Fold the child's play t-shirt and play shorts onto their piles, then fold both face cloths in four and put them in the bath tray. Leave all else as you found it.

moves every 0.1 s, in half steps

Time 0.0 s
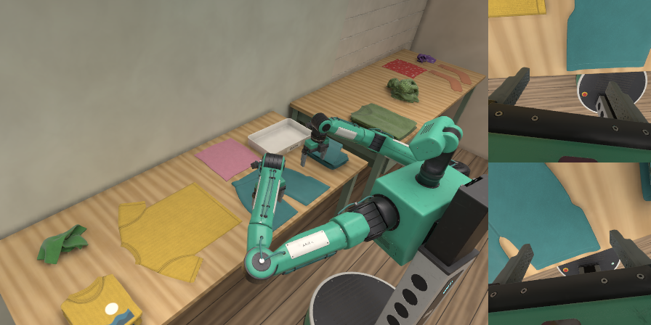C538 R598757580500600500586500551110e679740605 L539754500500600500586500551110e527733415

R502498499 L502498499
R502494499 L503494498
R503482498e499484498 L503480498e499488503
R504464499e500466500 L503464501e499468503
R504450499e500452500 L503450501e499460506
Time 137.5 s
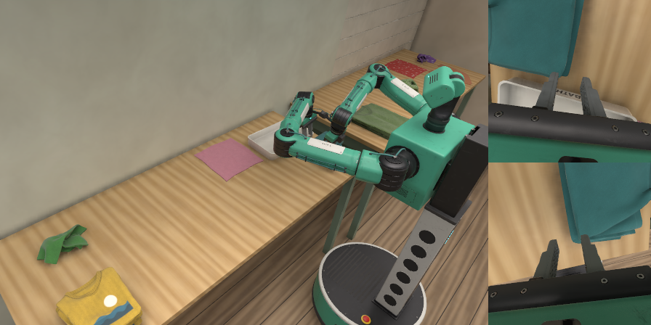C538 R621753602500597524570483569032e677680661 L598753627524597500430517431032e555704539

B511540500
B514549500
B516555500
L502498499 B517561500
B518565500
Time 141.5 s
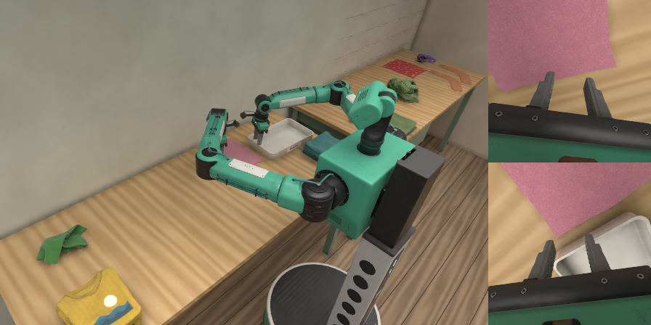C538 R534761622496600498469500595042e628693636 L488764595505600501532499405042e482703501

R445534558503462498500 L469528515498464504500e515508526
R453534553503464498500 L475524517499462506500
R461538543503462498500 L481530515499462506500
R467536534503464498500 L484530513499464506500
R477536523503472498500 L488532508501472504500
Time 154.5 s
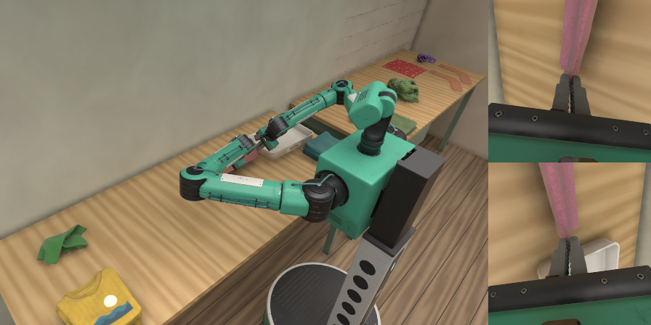C538 R536766612464586536440449562004e632692637 L496766572465586537560551438004e472701471

R531524467506502506500 L533522466504500507500
R531524467506502506500 L532526465504500507500
R531528467505500504500 L530530466506500506500
R530532473505500504500 L529530471506500506500
R530534473505500504500 L527532475
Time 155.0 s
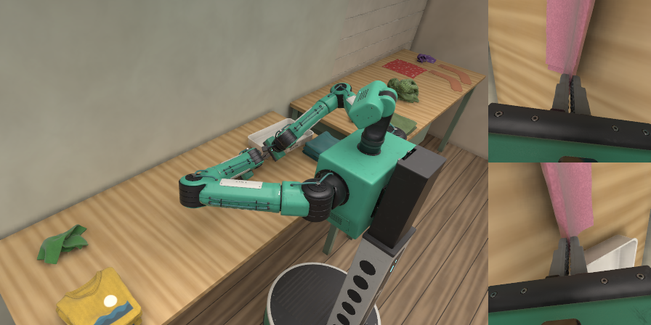C538 R542773605461583540442445560004e633697637 L503772564461583540558556440004e472706468

R528532474 L523532477502498503500e501520502
R525528476501500502500 L522530478e500518500
R524528479 L520530479501500502500e502520499
R523524480 L518526481e503518501
R521520481 L518522481
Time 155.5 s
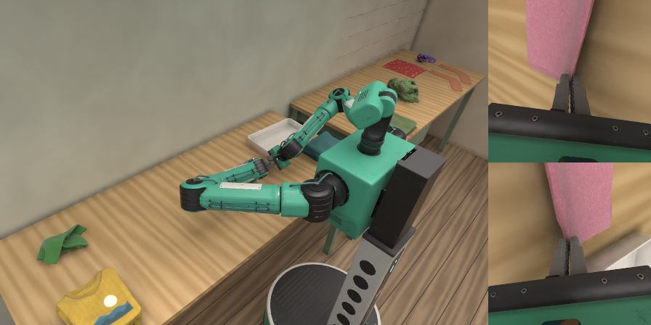C538 R549781599460582540443443559004e633703637 L508781559460582541557557441004e472712468

R519518482e497512499 L517518482
R518512483e492508496 L513512484
R512506489 L509506489
hold
hold
hold
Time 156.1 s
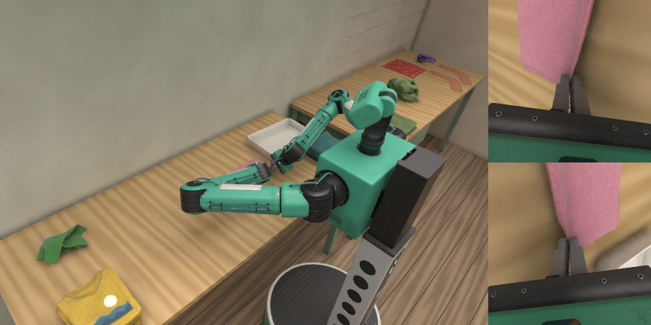C538 R552784595460582540443443559004e632705637 L511784556460582541557557441004e473714467

R500494500500500500526 L501492497497500499526
R501490497499500498500 L502488496
R501488497498500497500 L502488496498500497500
R502490499498500497500 L503490498498500497500
L502492499
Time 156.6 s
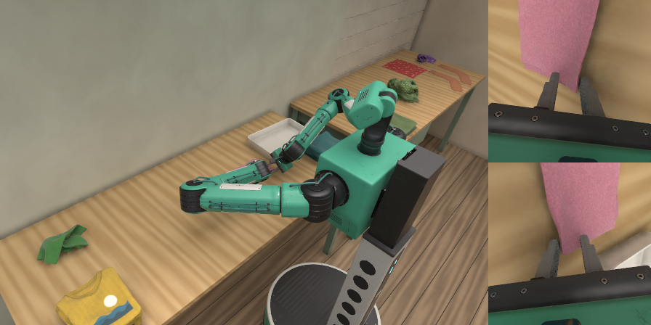C538 R552783595462584539441445560030e632704637 L511782555462584539558555440030e472712467

L503496498
R502498499
hold
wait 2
L501500502
hold
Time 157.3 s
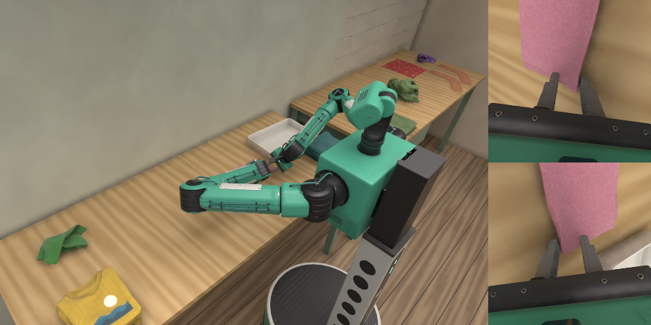C538 R552782595462584539441445560030e632704637 L511782556462584539558555440030e472712467

L501500502
hold
hold
hold
R512490489495500496500 L509490489495500496500
R518480481490500492500 L517480482492500491500
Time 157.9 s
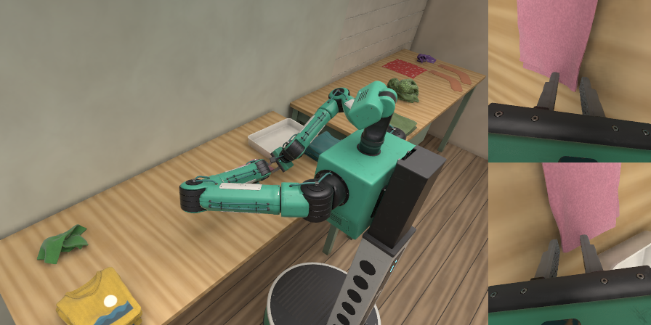C538 R553781594463585537440448561030e633703637 L512781555464585537559552439030e472712467

R518476483491498489500 L518476483491496489500
R512476489489492488500 L514478488494492487500
R502476499488482486500 L511478495496484483500
R493476504488474486500 L508476497498478479500
R484472508487470487500 L509474503500474478500
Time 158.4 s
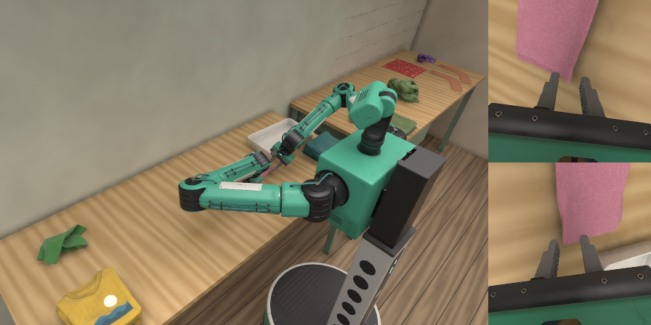C538 R554775593470592524426462556030e636697638 L515775553473591530574540446030e472709466

R479472512486468486500e510464501 L511476505502472477500
R474472515486468486500 L513478506502472477500
R469474515487468484500 L513480506502472477500e501494504
R467478515488468486500 L512480507500474478500e499496503
R465478516488468486500 L511478509500474478500e499498503
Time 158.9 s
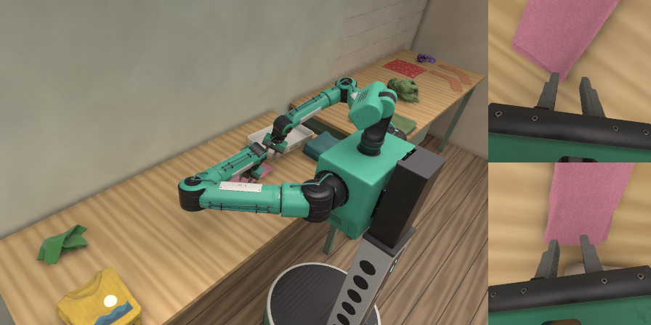C538 R546769597478598504409478535030e636690638 L518770555485596525591523467030e472708466

R466480513486468486500 L514482510502472477500
R469482511486470486500 L515486512502472477500
R472488509487468487500 L515492512502472477500
R473494506489468488500 L515494512501472480500
R472498502493466490500e458512487 L516496513501470487500
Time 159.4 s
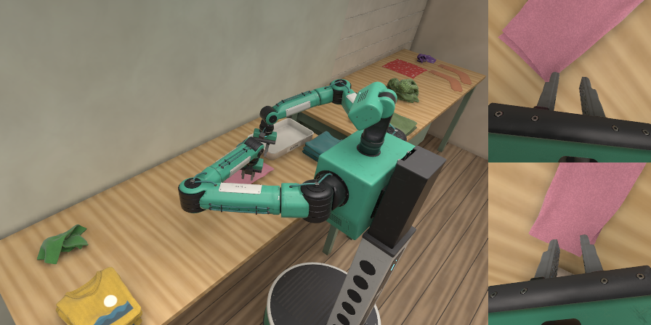C538 R537766600492599489401493509030e629691636 L521767558497597524600505492030e472710467

R469500497496464493500e450508483 L517496518500466493500
R466502492498464497500e452510482 L518500524501464497500
R460504491498464497500e447516478 L519504528499464498500
R456504488498464497500e442518474 L518504534499464498500
R455506487498464497500e442518471 L517504537499464498500
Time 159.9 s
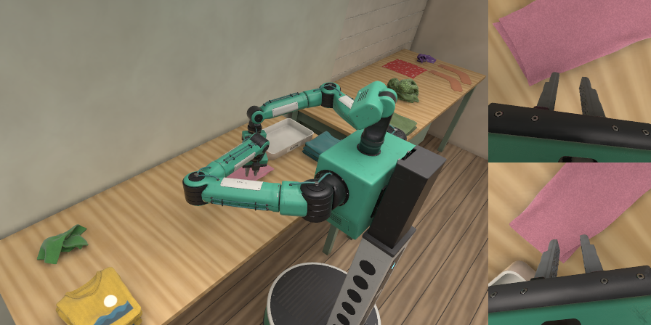C538 R527767598501599484403497476030e616694631 L525768565493597521597502525030e474712477

R457508483498464497500e440518468 L515504538499466498500
R459508482498464497500e441516465 L513504537501466497500
R463508481498464497500 L512506533501464497500
R470508484498464497500 L512506528499464498500
R479510487498464497500 L512508521499464498500
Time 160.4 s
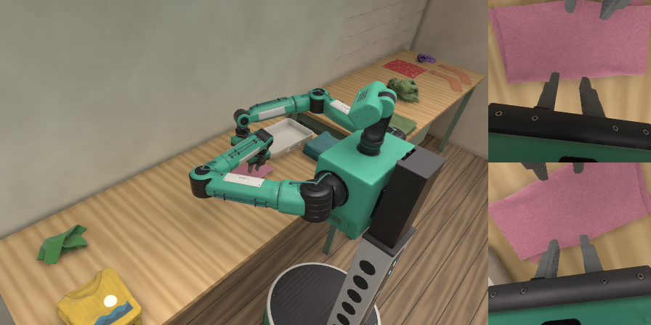C538 R517770594510598484416500446030e602698622 L528770574488598517584500555030e479715490

R486512490498466497500 L512510514500466500500
R492518491499476498500 L510518508500476500500
R496528493500484500500 L507526507500486500500
R497538495500490500500e483518485 L505538504500490500500
R498542494500492500500 L504542499500492500500
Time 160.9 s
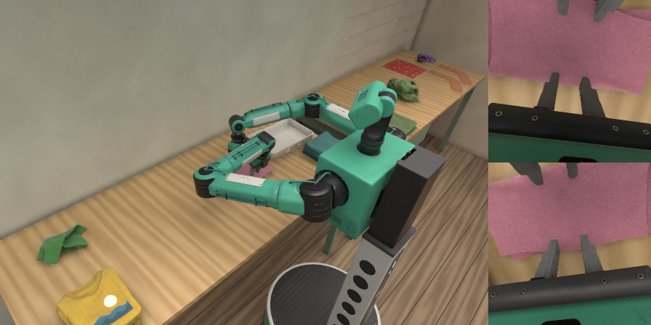C538 R514777592515598485427500431030e596702618 L530777576486598515573500569030e482720494

R499528496 L503528498502494499500
L502510499
R502498499
L502498499
R503500501500500500520 L502500499498500501520
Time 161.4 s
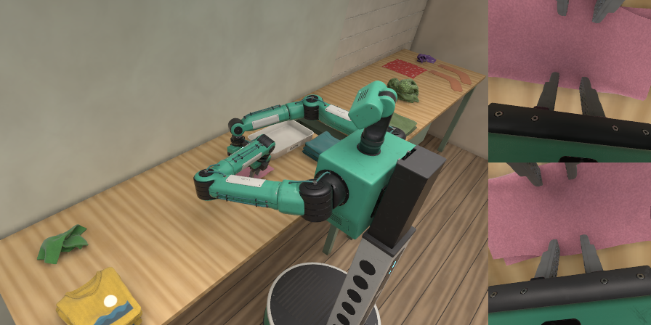C538 R514780592515598485428500431032e595704617 L530780576486598515571499570030e482722494

R501504502 L502504499
R501510502 L502508499
R501512502 L502512499
R502512503 L502512499
R502512503 L503514501
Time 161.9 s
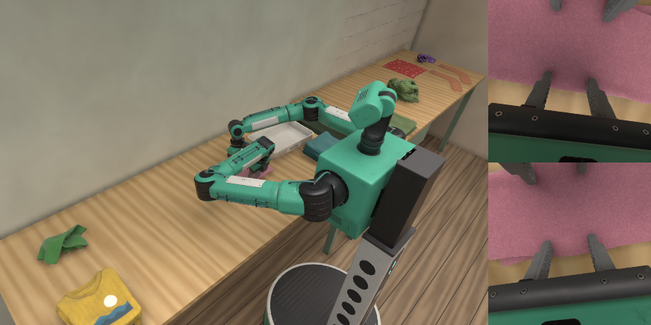C538 R514783593515598485428500431050e595706616 L530783576486598514571500570050e482724494

R504512502 L501514502
R504512502 L501514502
R501512502 L501512502
L500508500
hold
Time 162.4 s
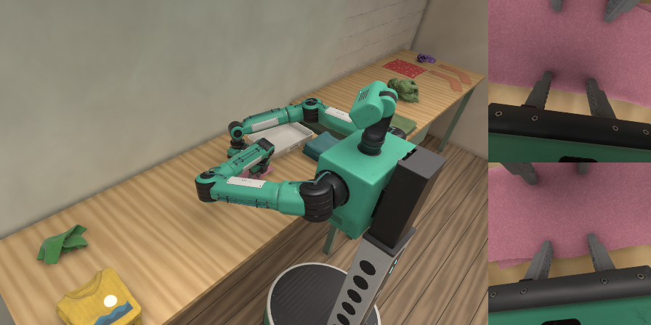C538 R514785593515598485428500430050e595708616 L530785577486598514571500570050e483725494

hold
hold
R501504502500500500497 L500506500500500500497
L500508500
R503506501501500502497 L500508500500500500497
hold
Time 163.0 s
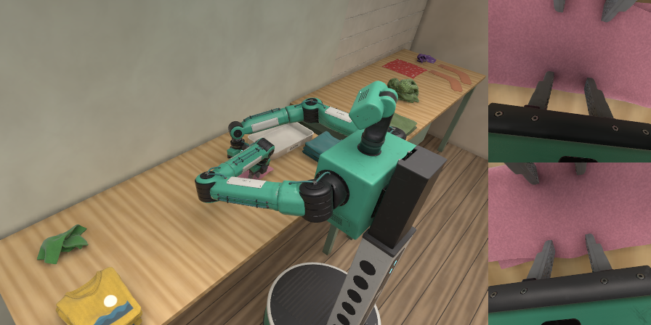C538 R514785593514598485428500430045e595708616 L530785577486598515571500570045e483725494

R503504501500500500497 L500506500500500500497
hold
R502504499500500500497 L502508499500500500497
hold
R502504499500500500497 L501506497500500500497
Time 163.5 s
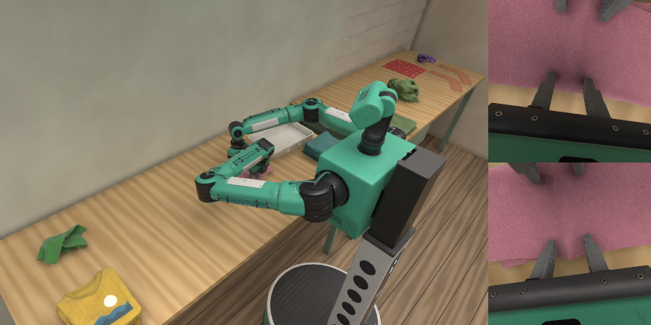C538 R514785593514598485428500430036e595708616 L530785577486598515571500570037e483725494

hold
R503504501500500500497 L502508499500500500497
hold
R503506501500500500497 L502508499500500500497
hold
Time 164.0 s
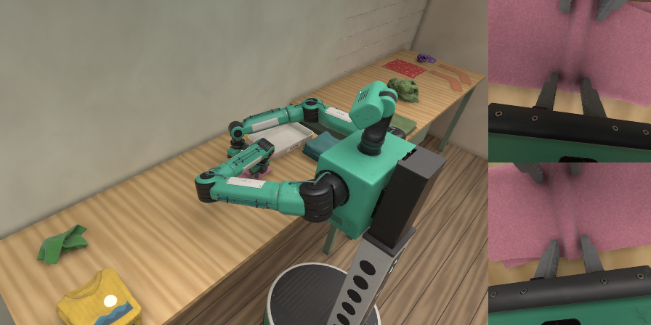C538 R514785593514598485428500430031e595708616 L530785577486598515571499570032e483725494

R502504499500500500497 L501508497498500501497
hold
R502504499500500500497 L502508499500500500497
hold
R502506499500500500497 L501508497499500498497
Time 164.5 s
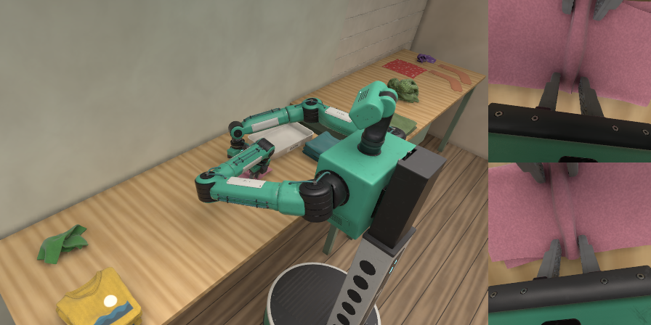C538 R514785593514598485428500430023e595708616 L530785577485598515571500570025e483725494

R503506501500500500491 L501508497499500498491
hold
R503504501500500500492 L502508499498500501491
hold
R502506499502500499495 L501508497500500500494
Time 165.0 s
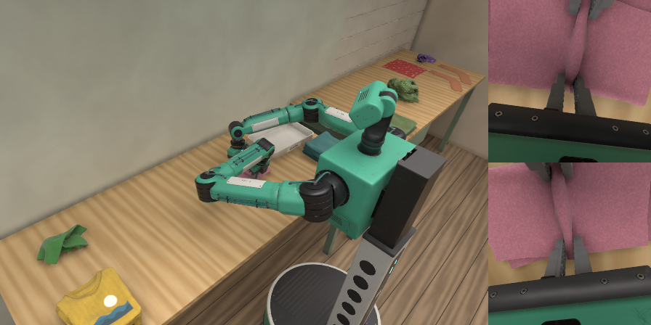C538 R514785593514598485428500430011e595708616 L530785577485598515572500570012e483725494

Le499500498
hold
hold
R502504499500500500496 L502508499498500501495
hold
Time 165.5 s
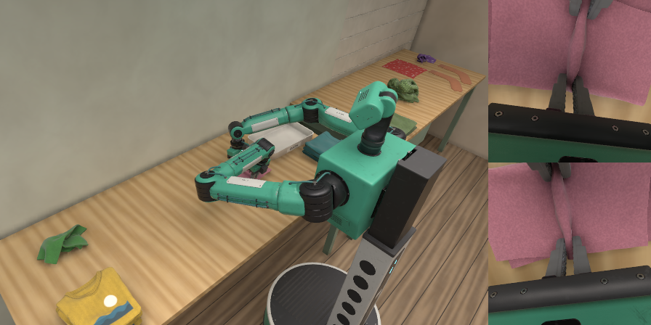C538 R514785593515598486428501430010e595708616 L530785577485598515572500570010e483725494

hold
R503484501 L501488497
R503464501 L502466499499500498496
R500448500e499472503 L504450499
R502442499498500501500e498466501 L504442499e494468506
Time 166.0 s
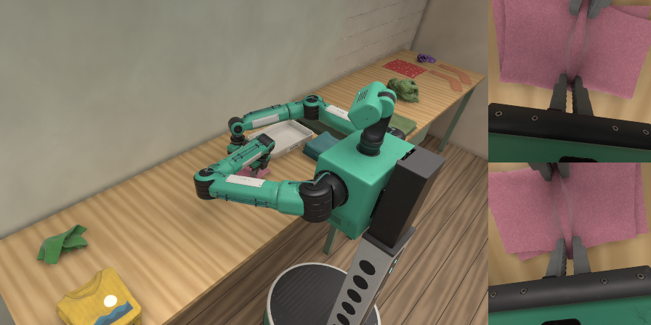C538 R514778593515598485428500430010e596705617 L530778577486598515572500570009e482722495

R500438500 L502440499499500503497
R499438506497500502500 L499438503498500504497
R494436509496500505500 L497440507495500503497
R489434517494500506500 L492436513493500504500
R487436521493500507500 L487436516493500507497
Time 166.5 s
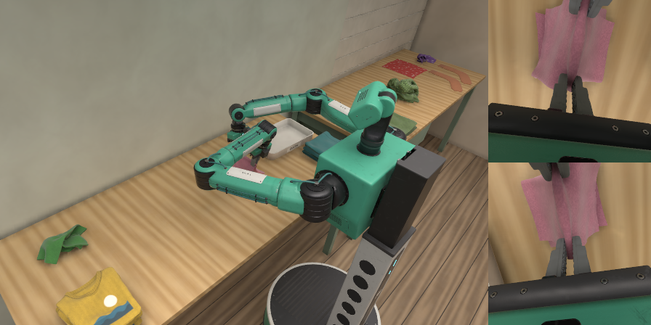C538 R512762596512598482428495430010e597697619 L528762579482598512572505570008e482713498

R485440524493500507500e502476499 L481438522493500507497
R482448527492500510500 L481448525491500508497e513462530
R480454528492500510500 L478456529489498509497e516460535
R476462533491500511500 L474462534489500512497
R473468539489500512500 L471466539489500512497
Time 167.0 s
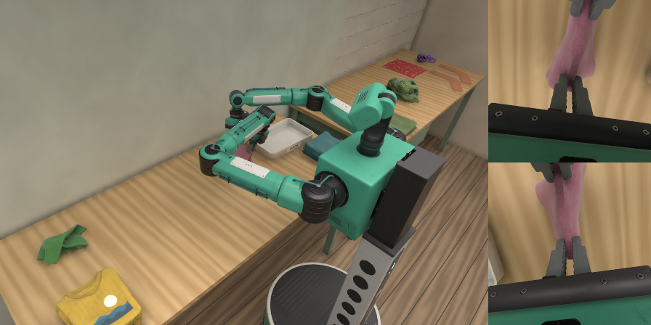C538 R507751602505597475429485431010e598693619 L523751586476597504571515569008e485703506

R465466545487500513500 L464466548489500512497
R467474544489500512500 L467476548489500512497
R478486529494500509500 L478486532492500510497e524466532
L493496512498500504497
L499498498501500502497
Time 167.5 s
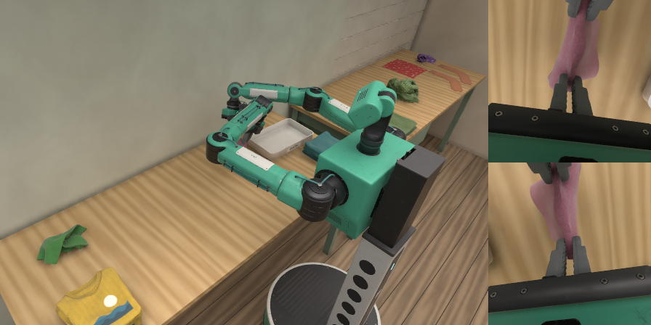C538 R500746611496594467431474432010e595694617 L516746595468595497569525567008e491695514

L501500494
L501498497499500503497
R502498499
hold
hold
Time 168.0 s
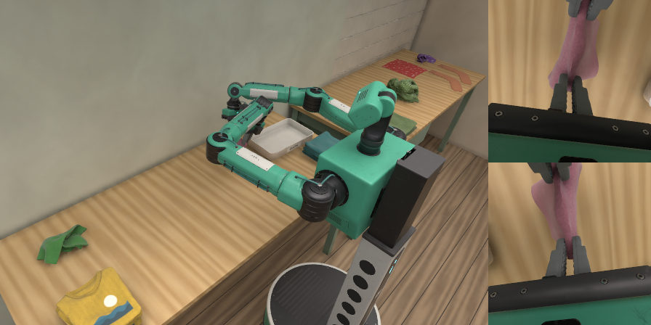C538 R501746611497595468431474432010e595694617 L516746595467595497569526567008e491695514

hold
hold
hold
hold
hold
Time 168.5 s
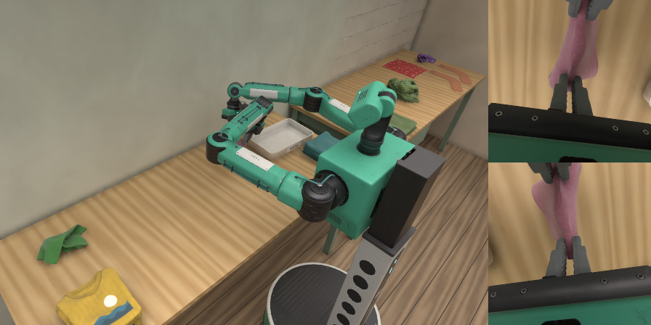C538 R500746611497595468431474432010e595694617 L516746595467595497569526567008e491695514

hold
hold
hold
hold
hold
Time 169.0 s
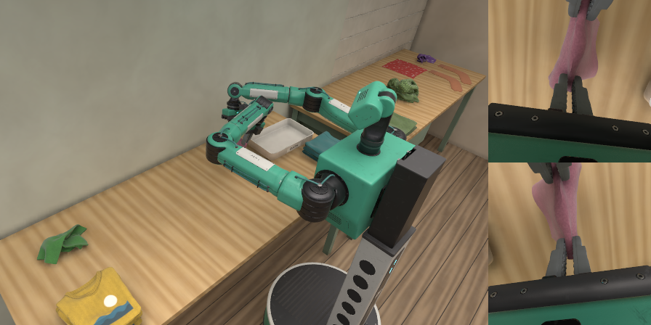C538 R500746611497595468431474432010e595694617 L516746595467595497569526567008e491695514

hold
hold
hold
hold
hold
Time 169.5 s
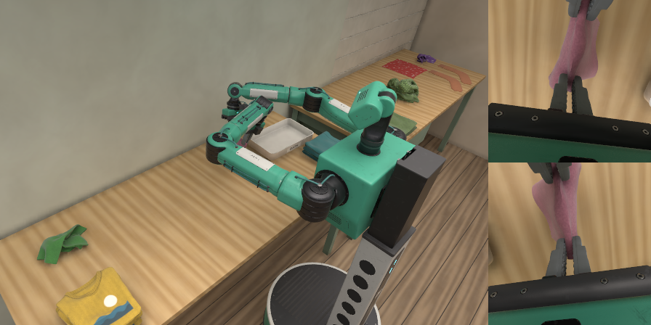C538 R500746611497595468431474432010e595694617 L516746595467595497569526567008e491695514

hold
hold
hold
hold
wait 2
R521508520498500501500 L521510517498500501500
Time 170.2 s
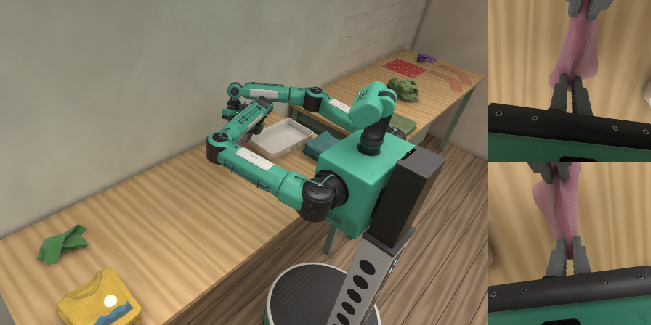C538 R500746611497595468431474432010e595694617 L516746595467595497569526567008e491695514

R540518543497500502500 L543520536497500502500
R553526554 L555524547
R552526549498500504500e545516532 L553520547498500504500
R546522544498500504500e542510527 L547516541498500504500
R543516539498500504500 L543512539498500504500
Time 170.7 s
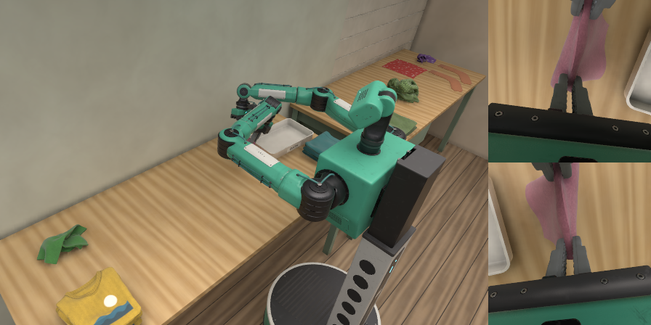C538 R512752623494594465432471433010e607697626 L527752606466594495569529567008e502698527

R542514537 L543514539498500504500
R543514539498500501500 L544514538
R542510537498500501500 L542512534
R538506535 L538508532
R534504533 L535506532e548500533
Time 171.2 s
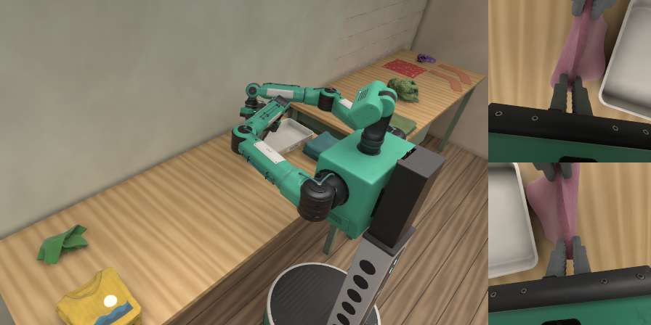C538 R523756633493593464432469434010e617700631 L538756617464593494568531566008e515700537

R533508528e518502509 L536508529
R531514525 L534510526
R527516523 L532514522500500500500
R526524521 L529520519
R524524522 L527524518
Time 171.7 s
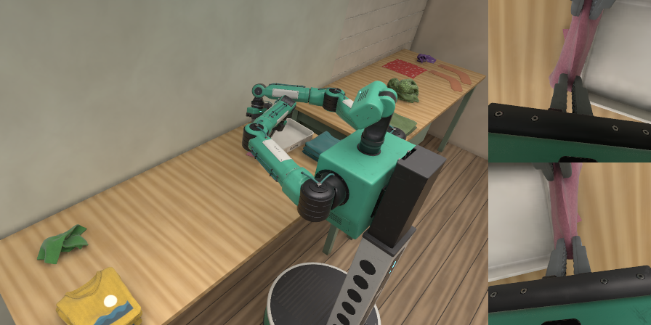C538 R531760641493593464432469434010e624702634 L546760624464593494568531566008e526702543

R521526520 L524526518
R517526518 L519526514
R510518508 L512516507
R503506501 L504506499
L502498496
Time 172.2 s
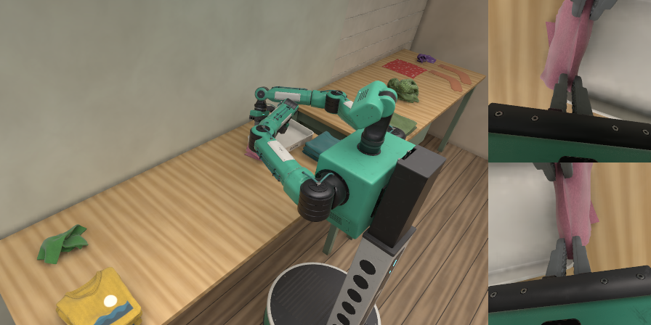C538 R535766645493593464432469434010e627705635 L550765628464593494568531566008e532705546

hold
hold
B500493500
B499481500
B499466501
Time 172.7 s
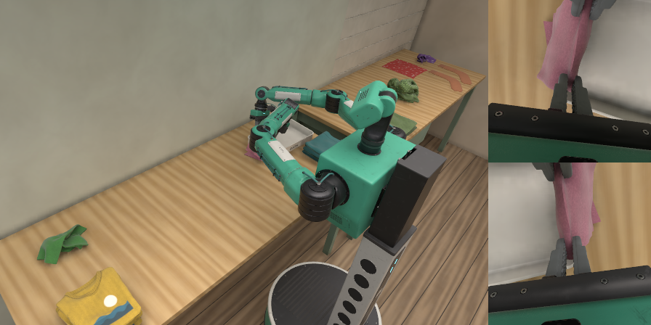C538 R536765646494593464432470433010e629705637 L551765629464593494568530566008e534705548

B499454501
B499445501
B498440501
B498437501
B498438501
